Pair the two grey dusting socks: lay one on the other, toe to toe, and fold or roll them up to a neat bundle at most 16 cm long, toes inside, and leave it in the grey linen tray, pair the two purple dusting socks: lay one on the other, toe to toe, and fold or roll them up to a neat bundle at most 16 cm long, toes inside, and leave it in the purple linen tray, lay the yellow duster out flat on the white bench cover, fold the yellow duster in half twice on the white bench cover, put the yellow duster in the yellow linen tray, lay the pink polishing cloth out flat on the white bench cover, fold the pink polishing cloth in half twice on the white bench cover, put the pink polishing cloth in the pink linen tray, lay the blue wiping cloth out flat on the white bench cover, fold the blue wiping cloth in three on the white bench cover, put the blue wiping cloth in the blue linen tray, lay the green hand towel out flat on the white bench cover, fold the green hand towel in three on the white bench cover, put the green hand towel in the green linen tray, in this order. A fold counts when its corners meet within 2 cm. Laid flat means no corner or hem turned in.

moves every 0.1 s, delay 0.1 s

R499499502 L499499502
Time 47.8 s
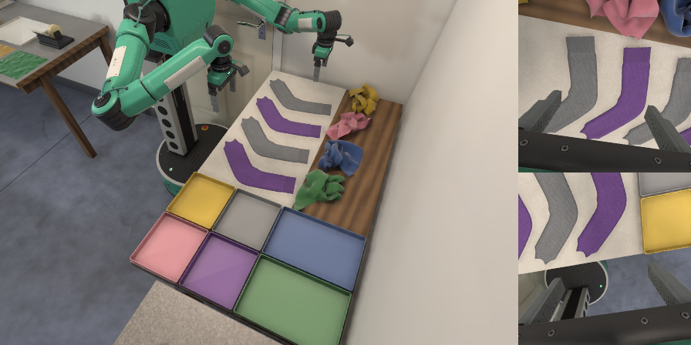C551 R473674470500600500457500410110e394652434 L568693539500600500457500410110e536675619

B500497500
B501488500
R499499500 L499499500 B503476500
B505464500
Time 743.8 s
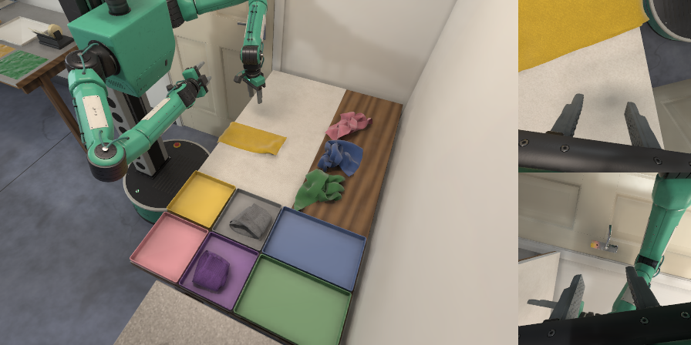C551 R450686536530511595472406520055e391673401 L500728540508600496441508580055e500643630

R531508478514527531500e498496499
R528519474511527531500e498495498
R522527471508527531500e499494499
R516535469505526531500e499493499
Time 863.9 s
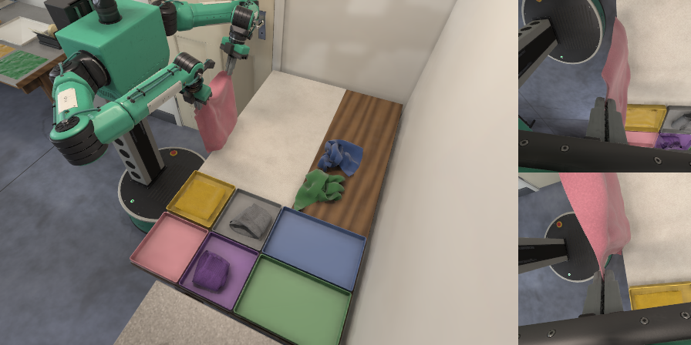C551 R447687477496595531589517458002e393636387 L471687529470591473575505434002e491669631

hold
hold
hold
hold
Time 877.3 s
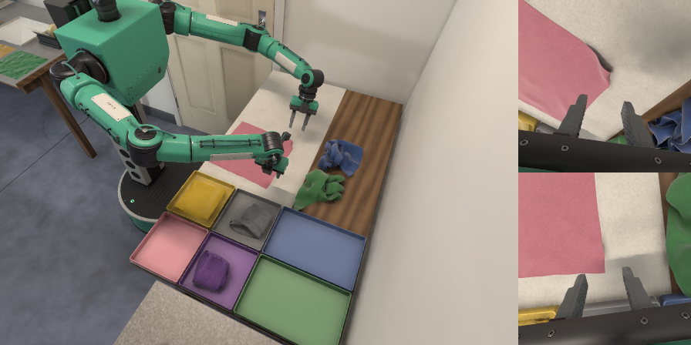C551 R515732434504597524590506458046e422662407 L543732495477592467597519485046e499680588

hold
hold
L498498501
hold
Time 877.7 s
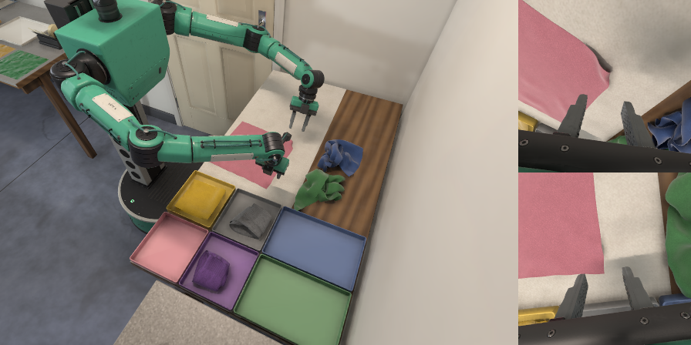C551 R515733434504597524590507458046e422662407 L544733495477592467597519486046e499681588

R498499502500501500500 L499500500501502499493
R496499505500503500500 L498503500501506498500
R494499507499505500500 L497504499502510496488
R493498509499505501500 L496505499502513495500
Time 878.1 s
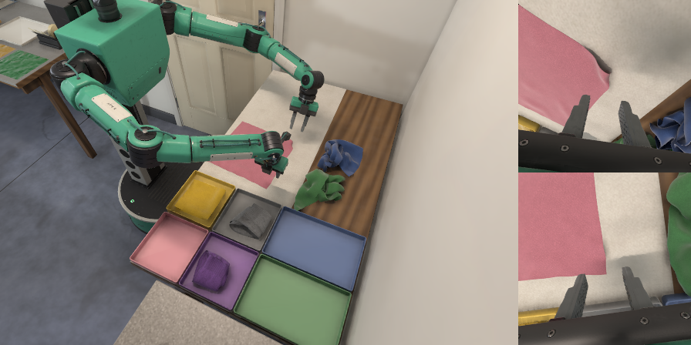C551 R514733436505597524589507455046e421662406 L543734495477592469597517480031e499681587

R492498510499506501500 L495505499502514495493
R491499510499506501500 L495506499502515495500
R491500511499507501503 L496506499503516494492
R491500512499507501500 L496506499503516494500
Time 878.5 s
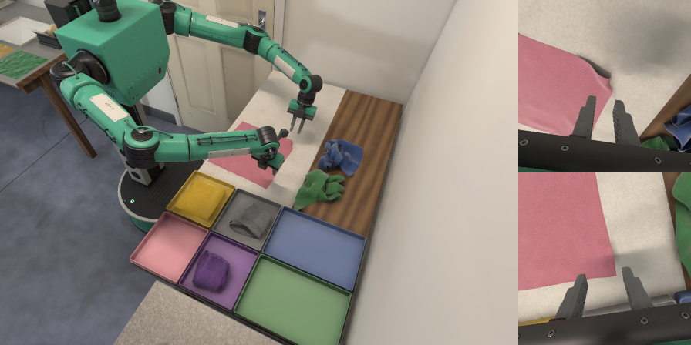C551 R512733440505597522585507447046e420661404 L542737495478595477591511461015e499681584

R491499513499507501496 L496506499503517494494
R491499514499508501500e502495501 L496507499503518493500
R491499514499508501500 L496507499502518493492
R491498514499509502500 L496508499503518493500
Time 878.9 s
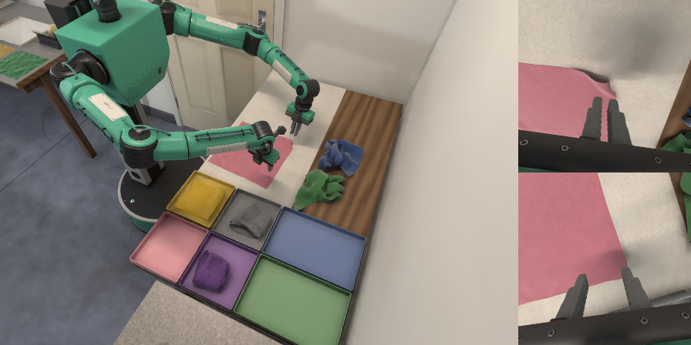C551 R508733446506598519577507437044e419659403 L541741494484598487577504437000e499681580

R490498514499509502500 L496507499503518494500
R489499515498509501500 L496507498503518494500e500497490
R489499516498509501503 L497507498503517494500e499497491
R490498517499510502500 L498506499502516494500
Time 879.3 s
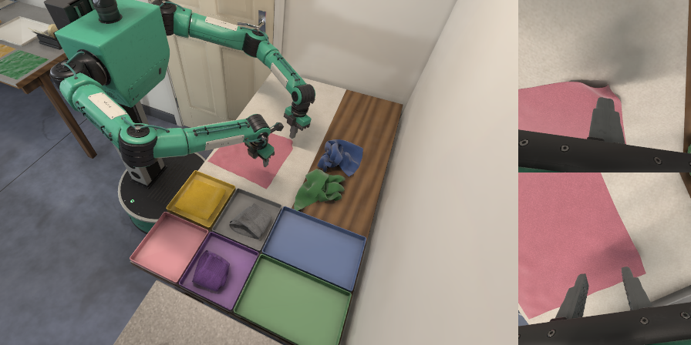C551 R504733451507598517569507428046e418657403 L539744493489599494561502421000e499680578

R490498517499510502495 L498505499502515494500
R489500517498510502500 L497506499502514494500
R488500517498510502500 L496505498502513495500
R488500518499511502500e505496505 L497504499502511496500
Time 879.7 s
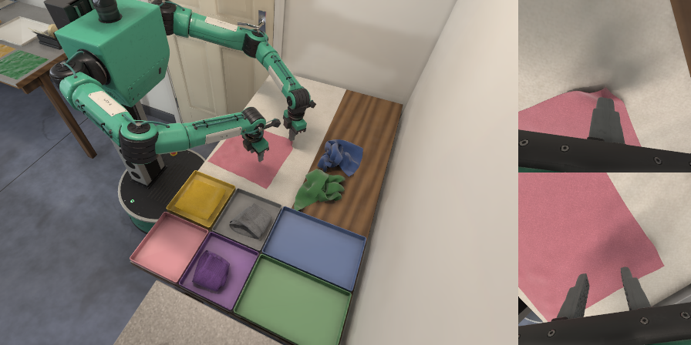C551 R500733458506599513557507418042e419655404 L539747493497600498543500410000e498680576

R489499518499511501500e505494506 L498505500501508497500
R489498518498510501500 L498508500e499504496
R487499517498510502503 L496511500
R489496517499510502500 L495508498500500500500
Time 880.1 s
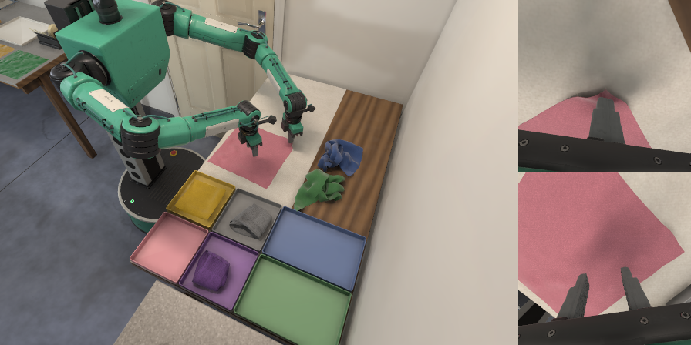C551 R496733465506599510544506410042e421652405 L538750492500600500534500406000e498681576

R488500516499510502496 L493511499
R489498516498510501500 L494509498
R488498516498510502500 L495507499
R488499516498510502500 L497504500
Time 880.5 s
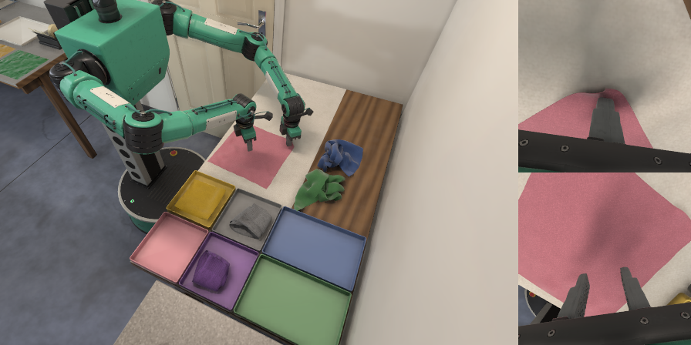C551 R491732472505600507530505405041e423649408 L536754492499600500534500406000e498683575

R488499516499510501500 L500502501
R489499516499509501500 L502502502
R490499515499509502503 L505502503
R492499515499508502500 L509502504
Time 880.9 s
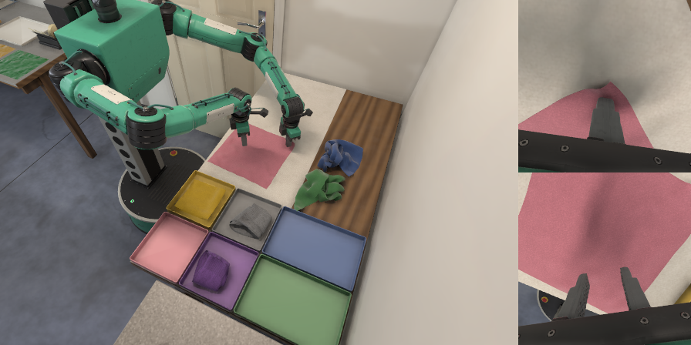C551 R486732479503600504514503401044e426648411 L537755492500600500534500406000e497683575

R492499514499508501495 L510502505
R491500513499508501500 L509502505
R491500512499507501495 L508501505
R492499512499507501500 L506500504
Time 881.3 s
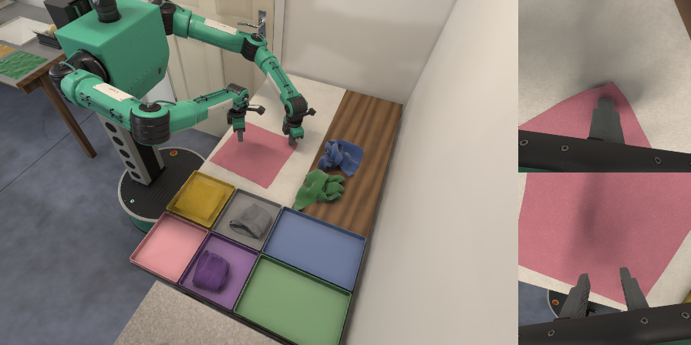C551 R483732484502600502504502400038e427647413 L540755493499600500534500406000e497683574

R492499511499506501500 L503495503
R492499510499506501500 L500487502
R493499509499505501500 L498476502
R494499508499505501500e505497508 L496468505
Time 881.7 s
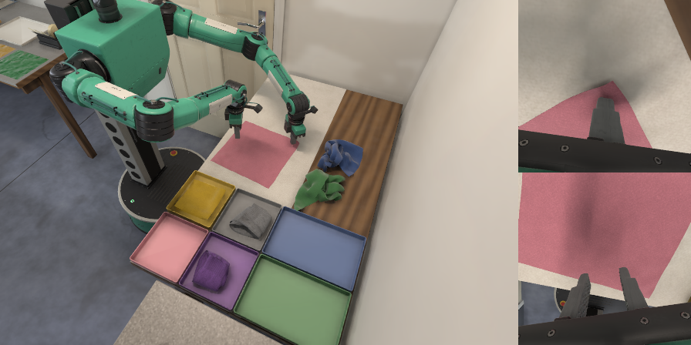C551 R481732489501600501495501400038e429647416 L541752494500600500534500406000e498682575

R495499506499504501500 L496472506e504486507
L497485503
R499499501 L499496501
hold
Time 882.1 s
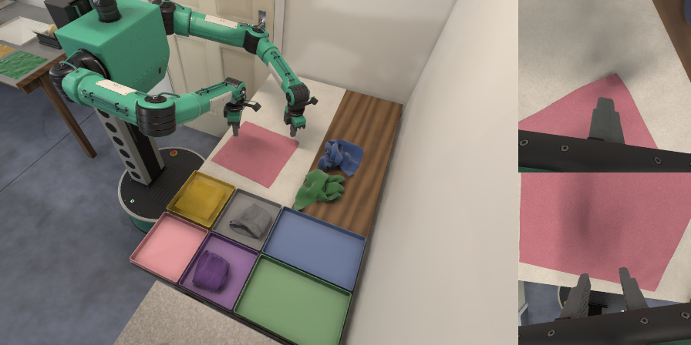C551 R479732491500600499491499400038e430645418 L540743495500600500534500406000e499677579

hold
hold
L498498500
R497499500 L497499500 B501500500
R495500501 L495499501 B503500500
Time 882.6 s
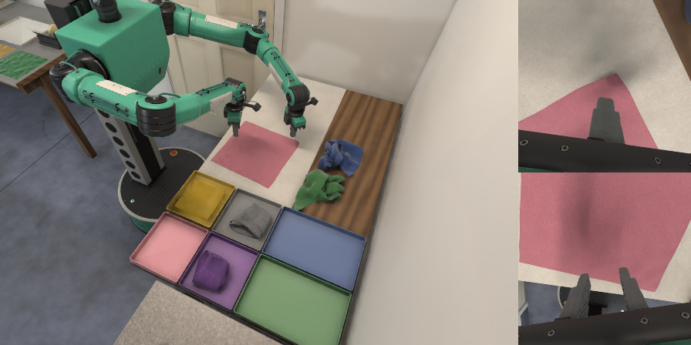C551 R479732491500600500491500400038e430645418 L540743495500600500534500406000e499677579

R493500502 L493499502 B506501500
R491500503 L491499503 B509501500
R490499503 L490500504 B511502500
R488499504 L488500504 B512502500
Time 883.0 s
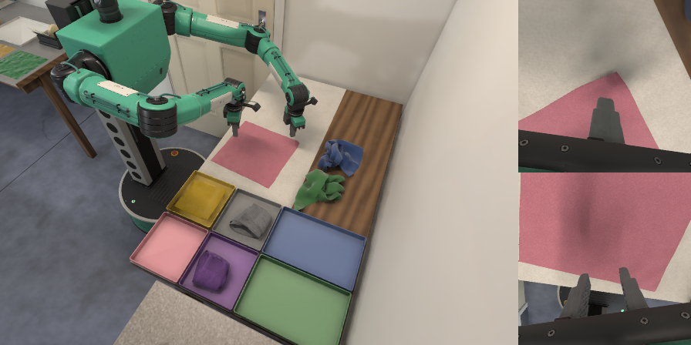C551 R479732491500600500491500400038e432645417 L540743495500600500534500406000e501677580

R486499504 L486499504 B514502500
R484499505 L484498505 B515502500
R484499504 L484499505 B516502500
R484500505 L484500505 B516502500
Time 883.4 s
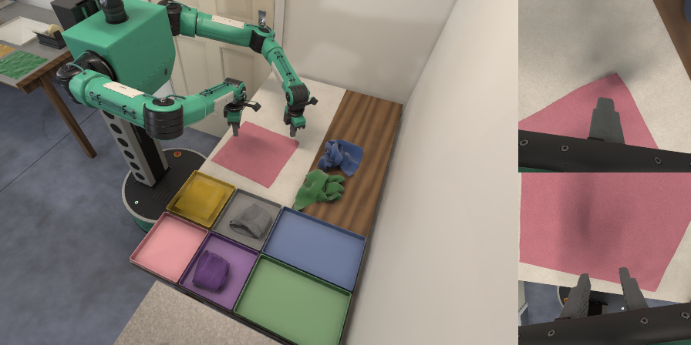C551 R479732491500600500491500400038e437645415 L540743495500600500534500406000e507678582

R484499505 L484499505 B516502500
R485499504 L485498505 B515502500
R486499504 L486498504 B513501500
R487499504 L487499503e500498504 B512501500
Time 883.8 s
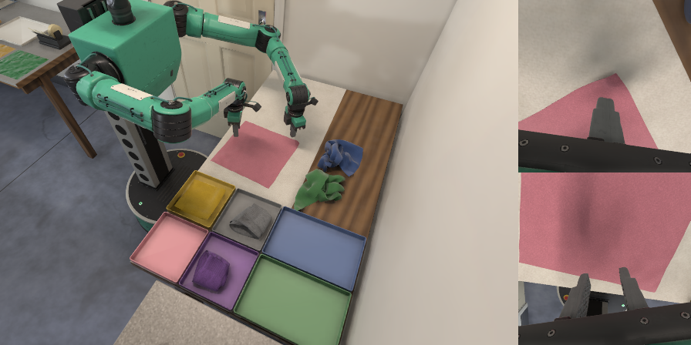C551 R480732491500600500491500400038e444644411 L541743495500600500534500406000e514679584

R489499503 L489499503 B510501500
R491499503 L492499503 B509502500
R494500502 L494499502 B506501500
R496499501 L496498501
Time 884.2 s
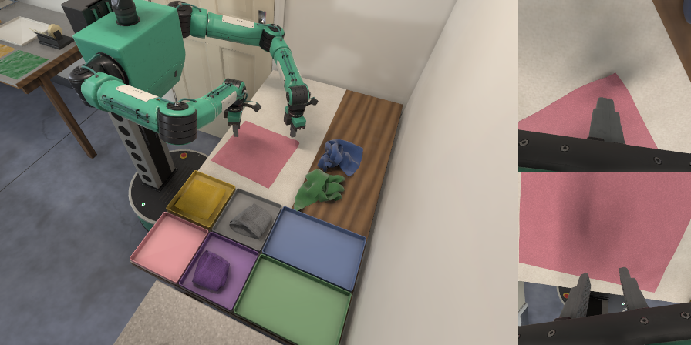C551 R480732491500600500491500400038e447644410 L541743495500600500534500406000e517678585

R497499500
L497498500
L498499500
hold
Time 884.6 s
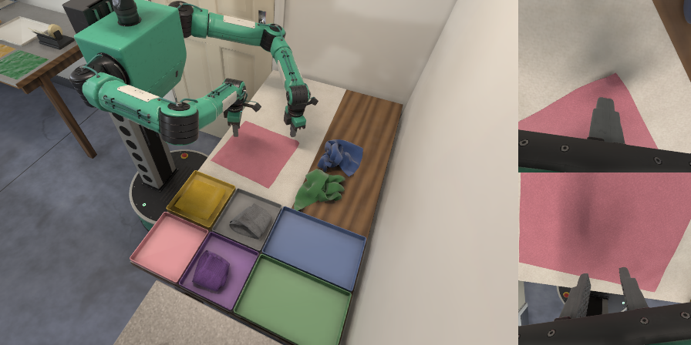C551 R479732491500600500491500400038e448644410 L540743495500600500534500406000e518678585

hold
hold
hold
R500501505500502500500 L499499501500504500514
